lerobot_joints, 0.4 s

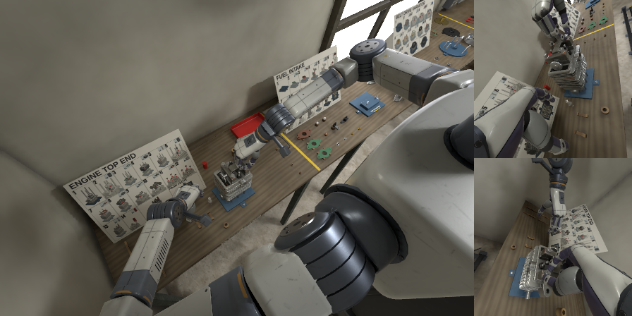R joints 72 23 -105 105 52 -40 25, 427 66 225, 0 -1 -100, 33 94 0, 0, tips 25 39 124, 23 62 124, 7 44 74, -10 40 66, -21 39 60. L joints 19 72 -55 109 72 -29 -19, 417 296 170, 0 1 -100, -67 74 0, 81, tips 15 2 124, 24 -95 125, 6 -95 125, -10 -40 66, -22 -39 59. Torso joints 938. Base. Camera 88 344 950, 44 -31 -84, -58 -82 0
{"right_j1.pos": 71.9, "right_j2.pos": 23.0, "right_j3.pos": -104.5, "right_j4.pos": 104.9, "right_j5.pos": 51.9, "right_j6.pos": -40.0, "right_j7.pos": 25.4, "right_grip.pos": 0, "right_thumb_x.pos": 24.8, "right_thumb_y.pos": 39.1, "right_thumb_z.pos": 123.8, "right_index_x.pos": 23.4, "right_index_y.pos": 61.8, "right_index_z.pos": 124.0, "right_middle_x.pos": 6.6, "right_middle_y.pos": 44.0, "right_middle_z.pos": 74.3, "right_ring_x.pos": -10.0, "right_ring_y.pos": 40.2, "right_ring_z.pos": 65.8, "right_little_x.pos": -21.0, "right_little_y.pos": 38.7, "right_little_z.pos": 59.7, "left_j1.pos": 19.5, "left_j2.pos": 72.1, "left_j3.pos": -55.3, "left_j4.pos": 109.2, "left_j5.pos": 72.4, "left_j6.pos": -29.2, "left_j7.pos": -19.4, "left_grip.pos": 85, "left_thumb_x.pos": 15.0, "left_thumb_y.pos": 1.6, "left_thumb_z.pos": 124.4, "left_index_x.pos": 23.5, "left_index_y.pos": -94.8, "left_index_z.pos": 125.4, "left_middle_x.pos": 6.1, "left_middle_y.pos": -94.9, "left_middle_z.pos": 125.4, "left_ring_x.pos": -10.3, "left_ring_y.pos": -40.3, "left_ring_z.pos": 65.9, "left_little_x.pos": -21.6, "left_little_y.pos": -39.2, "left_little_z.pos": 59.3, "t1.pos": 938.1, "forward.pos": 0.0, "left.pos": 0.0, "turn_left.pos": 0.0}

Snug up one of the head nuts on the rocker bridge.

{"right_j1.pos": 71.7, "right_j2.pos": 22.5, "right_j3.pos": -104.2, "right_j4.pos": 105.0, "right_j5.pos": 51.1, "right_j6.pos": -40.5, "right_j7.pos": 26.4, "right_grip.pos": 0, "right_thumb_x.pos": 35.6, "right_thumb_y.pos": 65.3, "right_thumb_z.pos": 109.7, "right_index_x.pos": 20.9, "right_index_y.pos": 45.5, "right_index_z.pos": 117.5, "right_middle_x.pos": 6.5, "right_middle_y.pos": 44.0, "right_middle_z.pos": 74.4, "right_ring_x.pos": -10.2, "right_ring_y.pos": 39.9, "right_ring_z.pos": 65.2, "right_little_x.pos": -20.8, "right_little_y.pos": 38.7, "right_little_z.pos": 59.7, "left_j1.pos": 19.2, "left_j2.pos": 72.5, "left_j3.pos": -55.4, "left_j4.pos": 109.3, "left_j5.pos": 73.0, "left_j6.pos": -28.6, "left_j7.pos": -19.9, "left_grip.pos": 85, "left_thumb_x.pos": 15.1, "left_thumb_y.pos": 1.9, "left_thumb_z.pos": 124.7, "left_index_x.pos": 23.5, "left_index_y.pos": -94.9, "left_index_z.pos": 125.4, "left_middle_x.pos": 6.1, "left_middle_y.pos": -94.7, "left_middle_z.pos": 125.3, "left_ring_x.pos": -10.4, "left_ring_y.pos": -40.3, "left_ring_z.pos": 65.4, "left_little_x.pos": -20.7, "left_little_y.pos": -38.6, "left_little_z.pos": 59.5, "t1.pos": 938.1, "forward.pos": 0.0, "left.pos": 0.0, "turn_left.pos": 0.0}
